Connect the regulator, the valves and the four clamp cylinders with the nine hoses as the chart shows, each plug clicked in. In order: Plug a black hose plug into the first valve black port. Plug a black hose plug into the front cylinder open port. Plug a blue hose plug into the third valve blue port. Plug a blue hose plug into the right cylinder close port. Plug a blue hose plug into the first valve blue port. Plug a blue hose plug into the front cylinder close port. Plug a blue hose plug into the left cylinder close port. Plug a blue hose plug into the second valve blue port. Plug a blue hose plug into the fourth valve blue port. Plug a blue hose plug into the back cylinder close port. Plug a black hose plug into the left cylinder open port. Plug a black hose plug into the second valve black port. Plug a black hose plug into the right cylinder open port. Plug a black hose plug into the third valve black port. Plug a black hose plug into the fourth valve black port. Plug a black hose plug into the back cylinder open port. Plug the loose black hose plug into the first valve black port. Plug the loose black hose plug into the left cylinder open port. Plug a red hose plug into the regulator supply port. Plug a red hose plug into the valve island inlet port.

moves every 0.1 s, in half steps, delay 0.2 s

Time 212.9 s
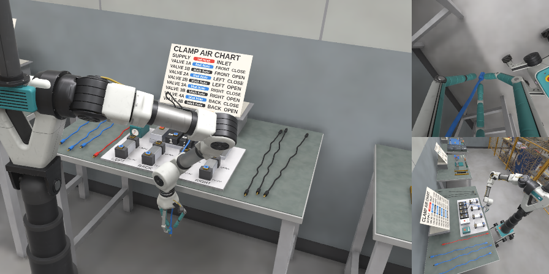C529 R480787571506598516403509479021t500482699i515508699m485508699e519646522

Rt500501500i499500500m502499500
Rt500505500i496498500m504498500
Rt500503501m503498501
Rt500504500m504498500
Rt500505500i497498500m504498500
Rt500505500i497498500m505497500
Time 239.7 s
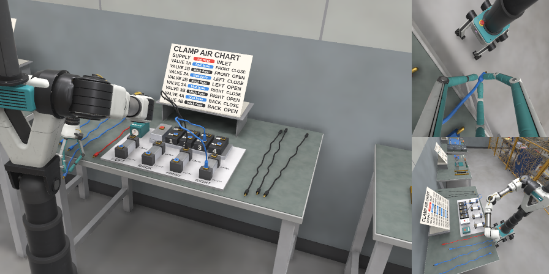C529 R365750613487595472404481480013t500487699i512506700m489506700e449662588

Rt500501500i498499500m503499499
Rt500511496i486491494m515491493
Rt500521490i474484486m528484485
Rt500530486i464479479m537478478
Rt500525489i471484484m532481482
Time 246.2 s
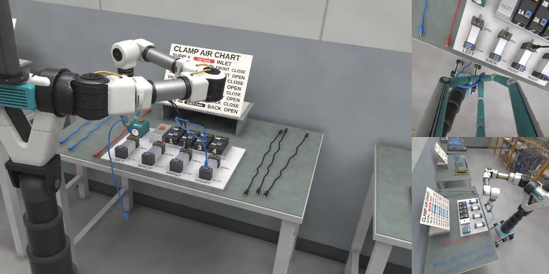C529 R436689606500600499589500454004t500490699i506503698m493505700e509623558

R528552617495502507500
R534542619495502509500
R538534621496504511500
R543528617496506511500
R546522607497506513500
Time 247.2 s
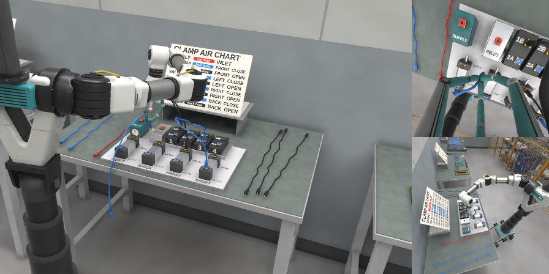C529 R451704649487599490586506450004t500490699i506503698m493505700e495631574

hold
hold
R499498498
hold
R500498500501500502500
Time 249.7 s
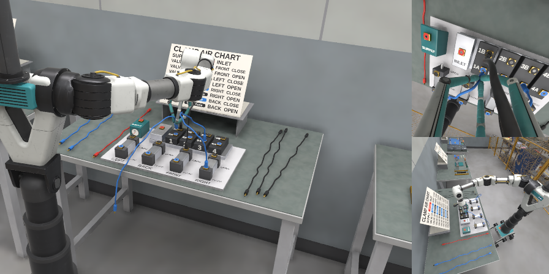C529 R479708656482598488585509448004t500490699i506503698m493505700e493631575

hold
hold
hold
R497496497
hold
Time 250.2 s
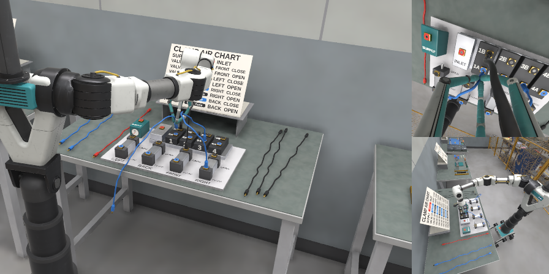C529 R479708656482598488585509448004t500490699i506503698m493505700e493631575

hold
hold
hold
hold
hold
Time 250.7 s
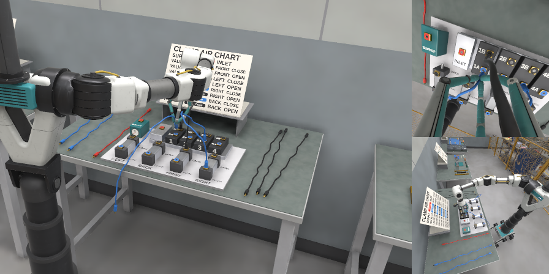C529 R479708656482598488585509448004t500490699i506503698m493505700e493631575

R496502498498500504500
R495506497498500507500
R493510495498500510500
R495510494498500507500
R496510495498500504500
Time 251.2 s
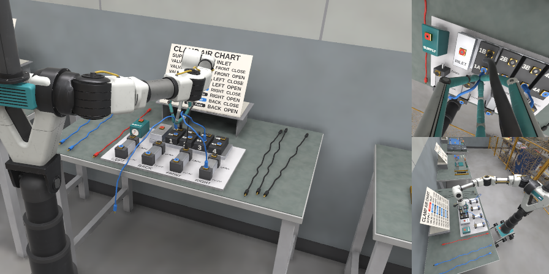C529 R479709656480597488585511448004t500490699i506503698m493505700e493631576

R496508495
hold
hold
hold
hold
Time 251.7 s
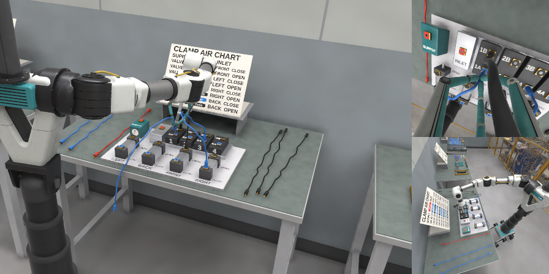C529 R478711656477596487584513448004t500490699i506503698m493505700e492633576

hold
hold
hold
hold
hold
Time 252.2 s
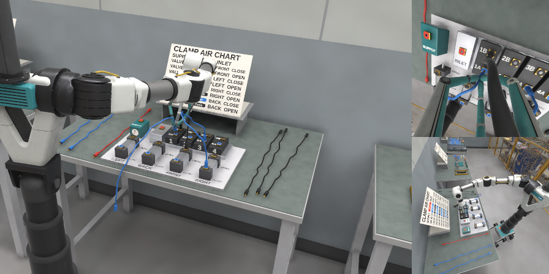C529 R478711656477596487584513448004t500490699i506503698m493505700e492633576

hold
hold
hold
hold
hold
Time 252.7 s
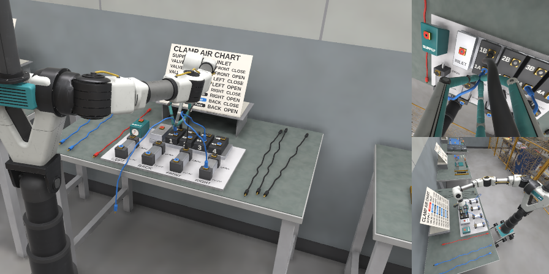C529 R478711656477596487584513448004t500490699i506503698m493505700e492633576

hold
hold
hold
hold
hold
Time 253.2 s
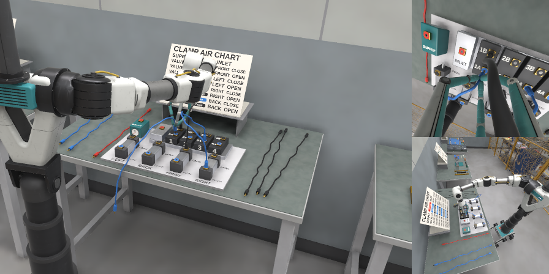C529 R478711656477596487584513448004t500490699i506503698m493505700e492633576

hold
R499498498
R498500501
R498502501
R498504501
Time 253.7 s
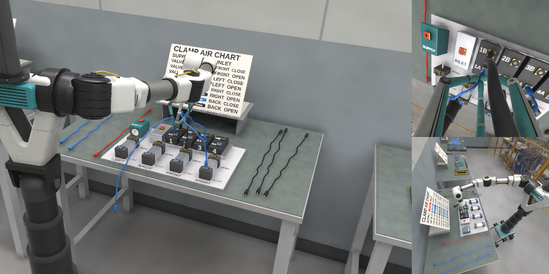C529 R478711656477596487584513448004t500490699i506503698m493505700e492633576

R499504498
R499506496
R497506497
R497504497
hold
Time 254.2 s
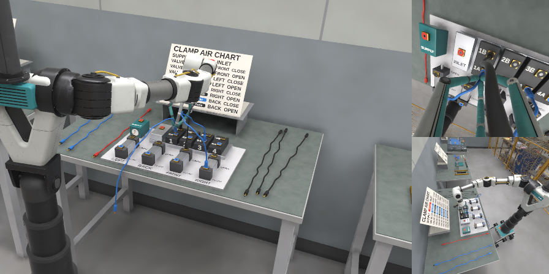C529 R478712656477596487584513448004t500490699i506503698m493505700e491633577

R497500497
hold
hold
R496498495503500495500
R495500497507500489500
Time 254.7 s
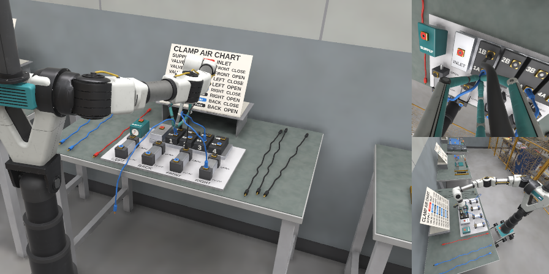C529 R479713656477596487584513448004t500490699i506503698m493505700e491634577

R493500495510500484500
R493500495511502481500
R492500496511502481500
R495502497510500484500
R495506497508500488500
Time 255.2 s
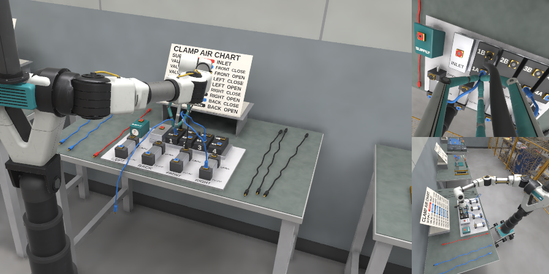C529 R478713656484598491585509448003t500490699i506503698m494505699e494633574

R499508496
R499510498
R500514500
R499512498
R497516497i493496497m510492496
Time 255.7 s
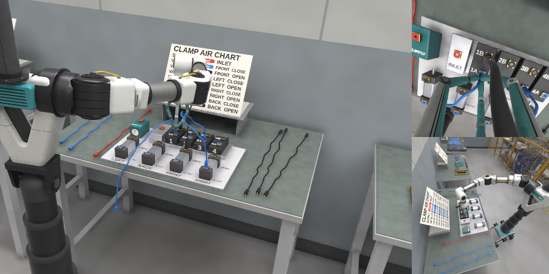C529 R478714656492600496585505448003t500490699i506503698m494506699e497633571

R497518497t500509497i492495496m511491495
R496522498t500510497i490495496m513490495
R496524498t500511496i489494495m514489494
R497524497t500512496i487493495m515488493
R496524495t500513495i486492494m517487492
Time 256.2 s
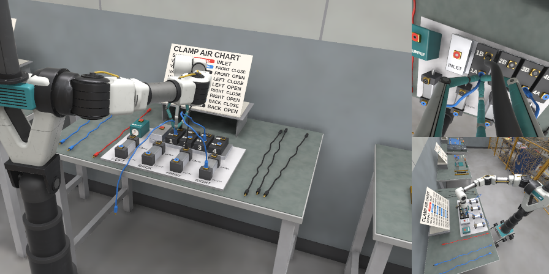C529 R478715656492600497585505448004t500491699i506503698m494507699e497633571

Rt500514495i485491494m518486492
Rt500515495i483490493m519485491
Rt500516494i482489492m521485490
Rt500517494i481488492m522484490
Ri480488491m523483489
R497518497t500519493i478487490m524482488
R497512497t500520492i477486489m526482487
R497506497t500521492i476485488m527481486
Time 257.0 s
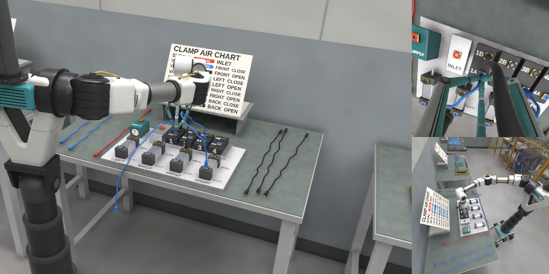C529 R478715656492600497585505448003t500492698i506504698m494507699e497633571

R497502497t500522491i475485487m528480485
R497498497t500523490i473484486m530480484
R496492495t500524490i472483485m531479483
R495490497t500525489i471483484m532478482
R495490497t500526489i470482484m533478481
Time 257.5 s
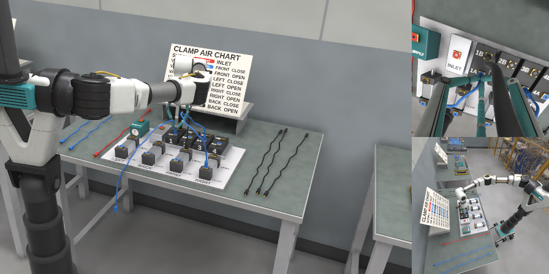C529 R478715656492600496585505448003t500492698i505504698m494507699e497633571

Rt500520492i477486489m526482486
Rt500522491i475485487m528480485
Rt500525489i471483484m531479482
Rt500528487i468481482m534477479
hold
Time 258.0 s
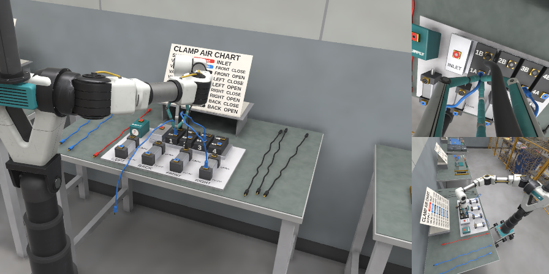C529 R479715656492600496585504448003t500492698i505504698m495507699e497633571

Rt500527488i469481483m534477480
R496490498502500499500t500520492i477486489m525482486
R496488498502500496500t500506498i493495497m508492495
Rt500497501i505502502m496499500
Rt500495501i506504502m493500501
R496492498i507504502m492500501
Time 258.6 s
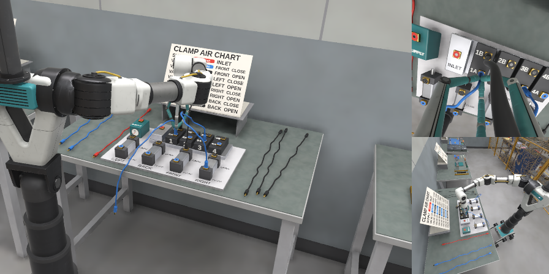C529 R479714656493600496586504448002t500491699i505503698m495506699e497632571

Ri503502500
Rt500503500i497498500m503498500
Rt500505500i495497500m505498500
Rt500505500m506498500
Rt500505500i495497500m505498500
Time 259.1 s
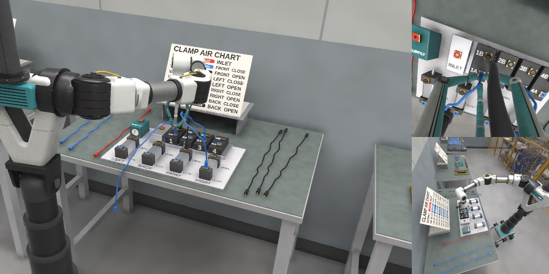C529 R478713656494600497586503448013t500487700i511506699m488506700e497632571

Rt500505500i495497500m506497500
Rt500506499m506497499
Rt500508499i494496499m503499499
R497504497t500504498i497498498m504498498
R496506498t500511495i487492494m514492494
R497510497
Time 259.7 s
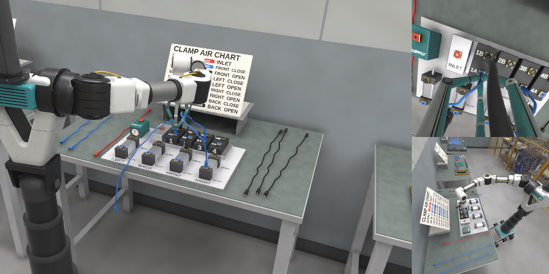C529 R478713656494600497586503448004t500492701i507504701m492504701e497632571

R497512497t500511496
R497516497
R497518497
R499522498
R499524498
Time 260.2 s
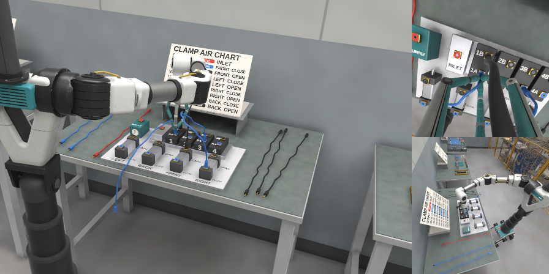C529 R478714656494600497586504448003t500492700i507504700m492504700e497632571

R500524497
R499520496
hold
hold
R499514496
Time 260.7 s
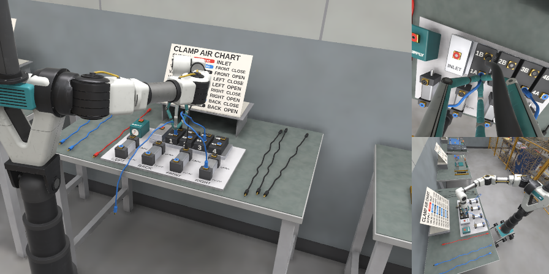C529 R478715657494600497586504448003t500493700i507504700m492505700e497633571

R499510496
R499504496
R499500496
R499494496i487493495
R499490496
hold
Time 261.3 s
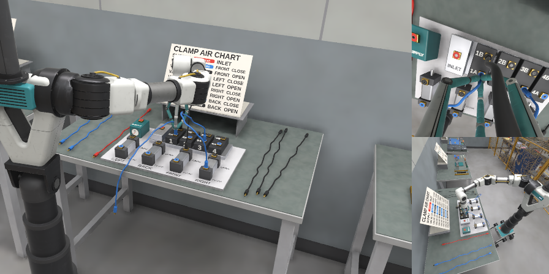C529 R478715657494600497586504448003t500493700i507504700m492505700e497633571

hold
Rt500512496i485492494m515491494
Rt500513496i484491494m517490494
Rt500514495i483491493m518490493
Rt500515495i481490492m519489492
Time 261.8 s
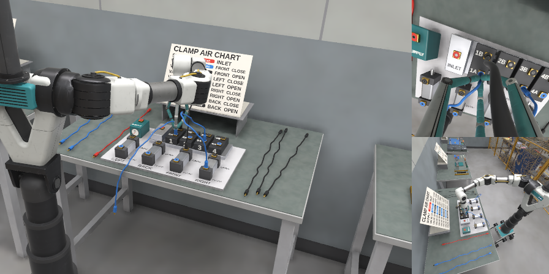C529 R479714656494600497586503448003t500492700i507503701m492505700e497632571

Rt500517494i480489491m521488491
R497494497t500518493i478489490m522487490
Rt500518492i477488489m524486489
R497492497t500519492i477489488m525485488
Rt500521492i475488488m526485488
Rt500522491i474488487m527484487
R499492498t500523490i473487486m529483486
Ri472486485m530482485
Rt500525489i471485484m531482484
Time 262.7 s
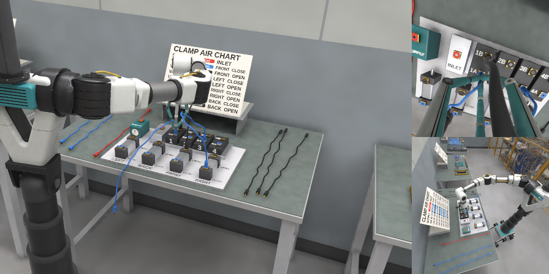C529 R478714656494600497586503448001t500493700i506501700m492505701e498632571

R496492498t500526488i469485483m533481483
Rt500527488i468485483m534480482
Rt500528487i467485482m535479481
Ri467485482
Rt500527488i469486483m534480482
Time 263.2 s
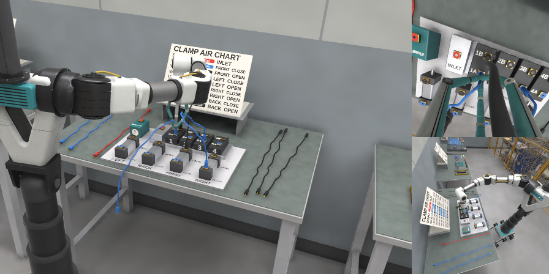C529 R479714656494600497586503448001t500493700i505499700m493505700e497632571

Rt500528487i468485482m535479481
Ri466484481m536479480
Rt500530486i465484480m537478479
Rt500531485i464483479m538477478
Ri463483478m540477477
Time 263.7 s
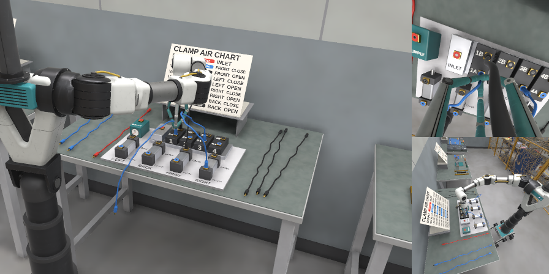C529 R478714657494600497586503448001t500493700i505499700m493505700e497632571

hold
hold
hold
hold
hold
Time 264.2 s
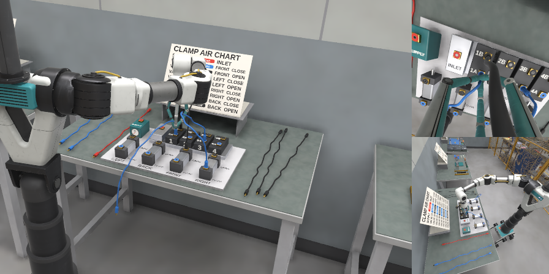C529 R478714657494600497586503448001t500493700i505499699m493505700e497632571

hold
hold
hold
hold
hold
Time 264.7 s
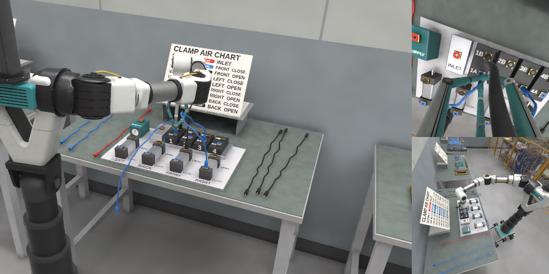C529 R478714657494600497586503448001t500493700i504499699m493505700e497632571

hold
hold
hold
hold
hold
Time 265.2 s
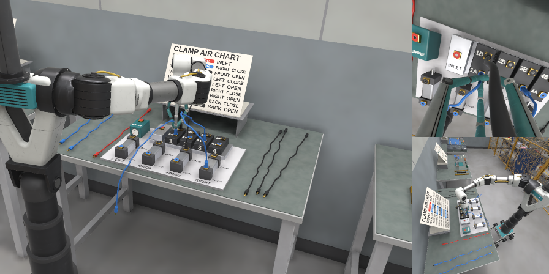C529 R478714657494600497586503448001t500493700i504499699m493505700e497632571

hold
hold
hold
hold
hold
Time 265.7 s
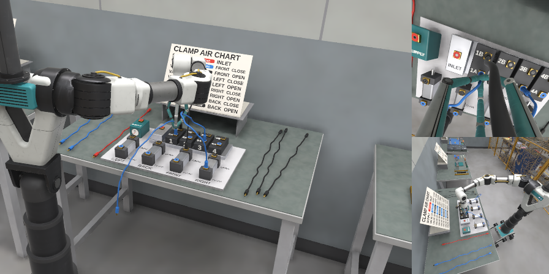C529 R478714657494600497586503448001t500493700i504499699m493505700e497632571

hold
hold
hold
hold
hold
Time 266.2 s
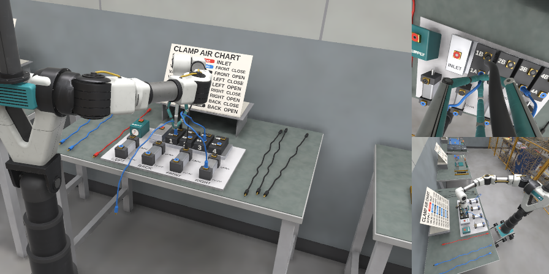C529 R478714657494600497586503448001t500493700i504499699m493505700e497632571

hold
hold
hold
hold
hold
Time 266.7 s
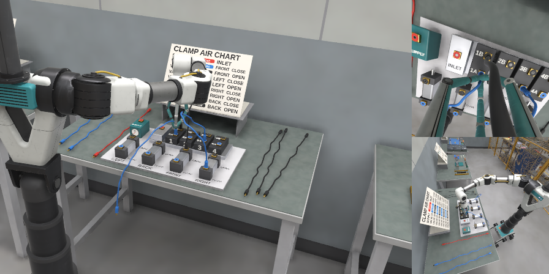C529 R478714657494600497586503448001t500493700i504499699m493505700e497632571

hold
R499496498i465483479m539477478
Rt500523490i474489486m529482485
R499494498t500505496i494500496m509494495
R497488497t500489499i510510500m492504499
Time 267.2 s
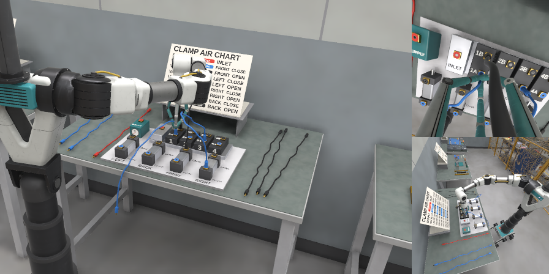C529 R478714657494600497586503448001t500493700i504499699m493505700e497632571

R497480497t500481500i517514500m485507499
R496468498t500477501i522518500m479510499
R495466497t500488500i513509500m488507500
R490464498i504502500m496503500
R485452494t500501500m501500500
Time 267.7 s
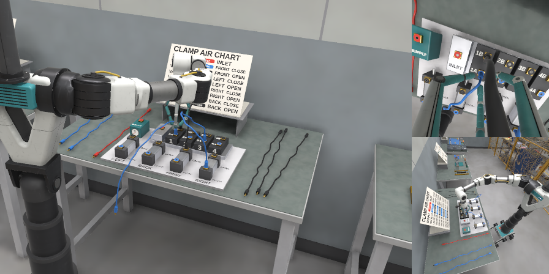C529 R479711657494600497586503448037t500474700i522513699m479512699e498631571

R477440493500502500500i498498500
R457436488500506500500
R435440483500510500500
R410450478500516500500
R391458473500522500500
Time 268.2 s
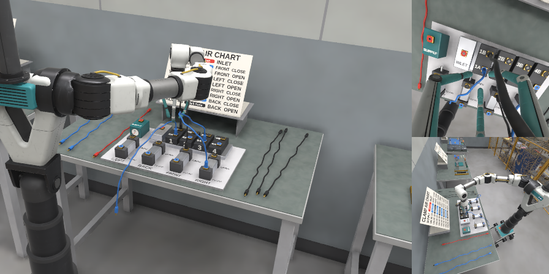C529 R476703656494600497585503448046t500471699i525515699m474515699e499627571

R382470469500526500500
R386476464500528500500m501499500
R401482454498532501500t500504499i495497499m505497499
R420486446498534501500t500501500i500500501m501499500
R448492455498526501500t500499501i501501501
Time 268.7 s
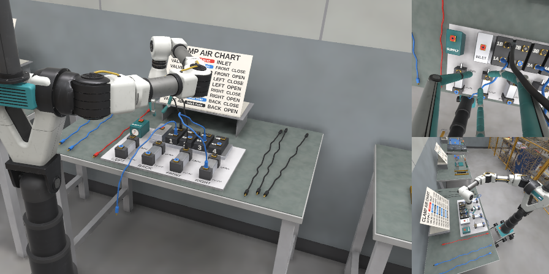C529 R455694651494600498576504435045t500471699i525514699m475515699e498626572

Rt500498501m498501501
hold
hold
hold
hold
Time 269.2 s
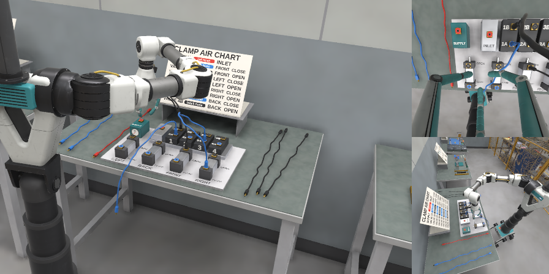C529 R444693644493600499565504424044t500472700i524514700m475514700e499626571

hold
R481496474500516500500
R467494447500532500500t500501500i499499500m501500500
R458496426500544500500
R460496419500548500500t500502500i498499500m501499500
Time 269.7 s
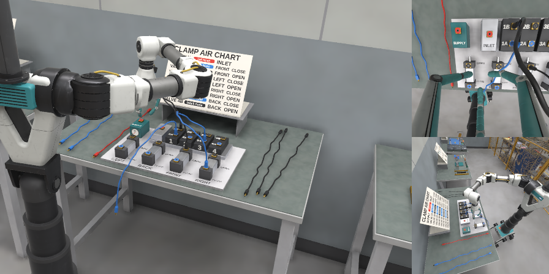C529 R444693643493600499564503423044t500472700i524514700m475514700e499626571

R465496418500548500500t500501500i499500500
R465496418500548500500m501499500
R460496416498548501500m501500500e521498472
R456498417498548501500
R456502420498548501500
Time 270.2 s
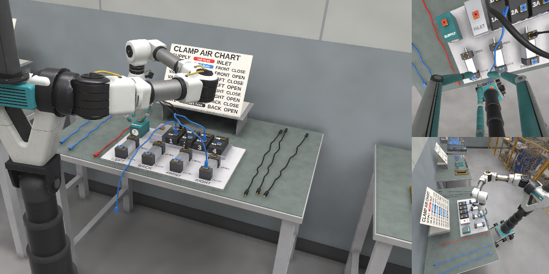C529 R437692628493600502536504407040t500473700i523514700m477513700e504627564

R461510423498548501500t500501500i500499500
R465516425500548500500
R468520428500548500500
R469524433500548500500
R470524434500548500500i499500500m501499500
